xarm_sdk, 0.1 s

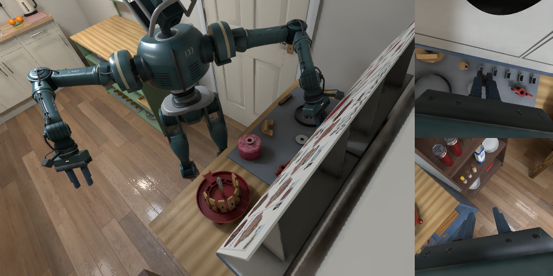R 407 -469 1059, 49 -6 -87, -13 -99 0, 40. L 447 486 989, 37 21 -91, 50 -87 0, 9. Base. Camera 924 -15 1701, -64 5 -76, 26 95 -16
right.set_servo_cartesian([407.3, -469.2, 1059.5, -179.8, -29.9, -7.5])
right.set_gripper_position(310)
left.set_servo_cartesian([446.7, 485.8, 989.2, -179.8, -25.1, 29.8])
left.set_gripper_position(69)
base.move(0.0, 0.0, 0.0)

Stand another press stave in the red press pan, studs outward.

left.set_servo_cartesian([437.1, 469.7, 1017.2, -179.8, -25.1, 26.3])
left.set_gripper_position(4)
base.move(-0.1, 0.2, 0.0)
